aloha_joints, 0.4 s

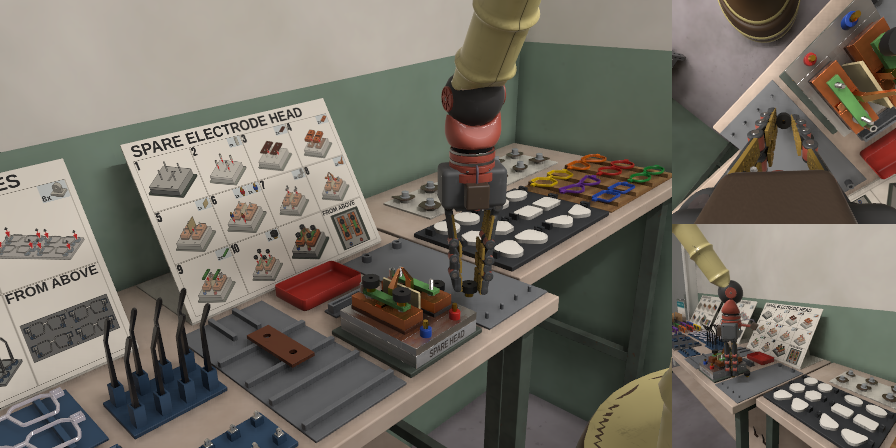R joints 3 24 34 87 0 35 -167, 607 -27 877, -1 0 -100, 27 96 0, 23. Torso joints 259. Base. Camera -192 401 1342, 89 -25 -38, -29 -96 -5
[0.047, 0.427, 0.595, 1.517, -0.003, 0.605, -2.911, 0.17, 0.259, 0.000, 0.000, 0.000]

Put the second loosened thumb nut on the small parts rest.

[0.046, 0.458, 0.612, 1.505, -0.007, 0.564, -2.907, 0.10, 0.259, 0.000, 0.000, 0.000]
